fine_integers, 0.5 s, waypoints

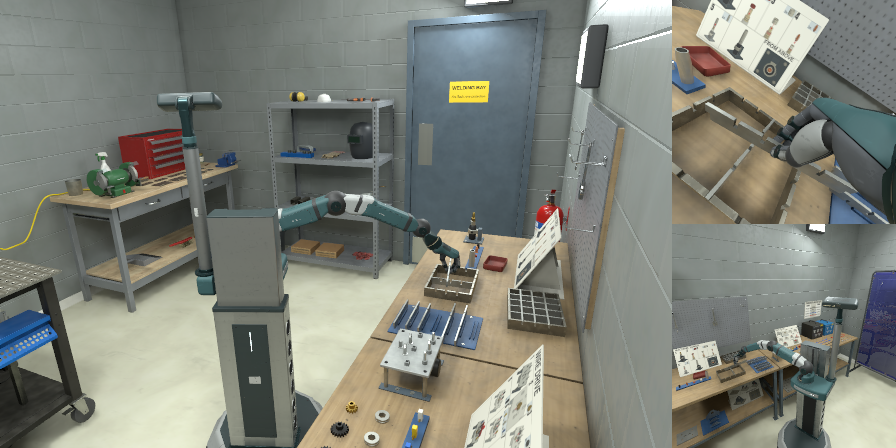R 158 -782 109, 25 -6 -97, -24 -97 0, 1, tips 16 39 124, 22 55 125, 5 55 125. Base. Camera -1587 -444 900, 95 7 -32, 7 -100 -3
15789,-78203,10897,30594,-3639,3975,74,1580,3910,12411,2200,5463,12524,477,5504,12529,0,0,0

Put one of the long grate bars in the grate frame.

15702,-78205,11011,30592,-3644,3966,43,1825,5724,11703,2037,4322,12015,487,4742,12145,13612,-728,-1118
